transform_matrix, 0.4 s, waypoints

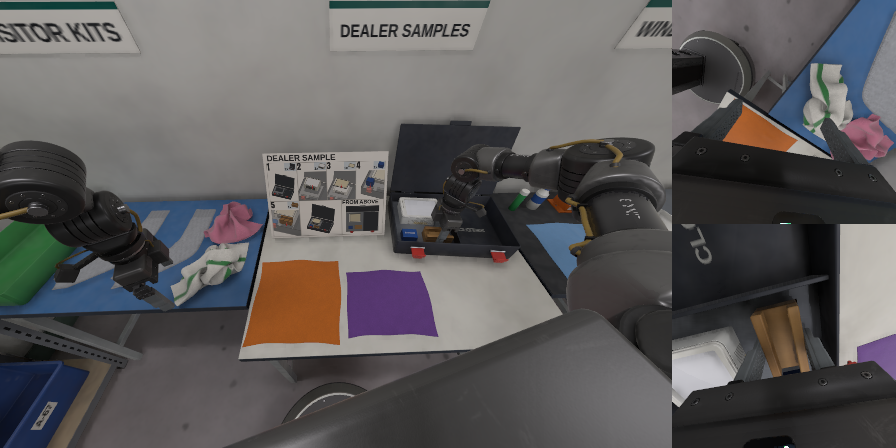R 504 -514 47, -4 4 -100, -93 35 5, 50. L 469 270 202, 0 0 -100, 99 17 0, 110. Base. Head -17 48. Camera 125 -22 668, 64 -20 -74, -29 -96 0
right matrix: -0.353 -0.935 -0.037 0.504 -0.935 0.352 0.035 -0.514 -0.020 0.047 -0.999 0.047; gripper: 0.050
left matrix: -0.170 0.985 0.003 0.469 0.985 0.170 0.000 0.270 0.000 0.003 -1.000 0.202; gripper: 0.110
base: 0.000 0.000 0.000
head: -0.298 0.841

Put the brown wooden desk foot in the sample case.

right matrix: -0.353 -0.935 -0.013 0.502 -0.935 0.353 0.013 -0.512 -0.008 0.017 -1.000 0.038; gripper: 0.040
left matrix: -0.170 0.985 0.002 0.469 0.985 0.170 0.001 0.270 0.001 0.003 -1.000 0.202
head: -0.296 0.841
